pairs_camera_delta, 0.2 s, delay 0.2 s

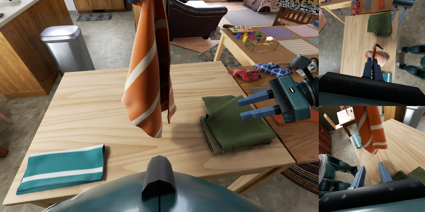R 236 7 424, -80 28 53, 18 -73 66, 38. L -48 -204 273, 34 38 86, -1 91 -41, 4. Base. Head 0 48. Camera 1421, 0 -67 -74

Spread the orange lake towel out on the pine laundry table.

R: position x=+0 y=+0 z=+0 | L: position x=+0 y=+0 z=+1 rotation rx=+0.0 ry=-0.1 rz=-0.2 grip=-4 | base forward=+24 left=-42 turn_left=+7.3 | head pan=+0.1 tilt=+0.0
